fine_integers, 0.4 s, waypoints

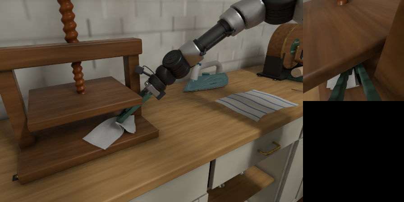R 538 -605 54, 71 -24 -66, -31 -95 0, 2. Camera 740 -28 372, -45 -80 -39, -87 50 -2
53819,-60470,5410,27131,-4346,12260,160

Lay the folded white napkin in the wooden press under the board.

52726,-59914,5490,27319,-3873,12332,0
